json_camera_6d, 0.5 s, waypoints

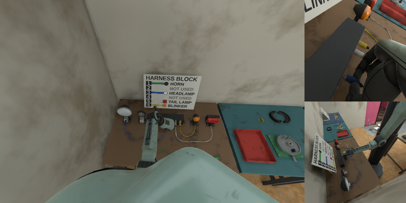R 115 203 1036, -6 47 88, 100 10 2, 1, tips 23 41 128, 25 68 131, 8 54 76, -13 52 67. Base. Head -51 52. Camera 973, 0 -62 -79
{"arm": {"position": [0.115, 0.203, 1.036], "rotation": [0.078, -0.879, 0.471, 0.995, 0.098, 0.018], "gripper": 0.001, "thumb": [0.023, 0.041, 0.128], "index": [0.025, 0.068, 0.131], "middle": [0.008, 0.054, 0.076], "ring": [-0.013, 0.052, 0.067]}, "base": [0.000, 0.000, 0.000], "head": [-0.891, 0.906]}

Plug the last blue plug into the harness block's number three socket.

{"arm": {"position": [0.117, 0.190, 1.045], "rotation": [0.068, -0.880, 0.470, 0.996, 0.090, 0.025], "gripper": 0.000, "thumb": [0.026, 0.053, 0.123], "index": [0.027, 0.055, 0.124], "middle": [0.008, 0.054, 0.076], "ring": [-0.013, 0.052, 0.068]}, "base": [0.000, 0.000, 0.000], "head": [-0.891, 0.906]}
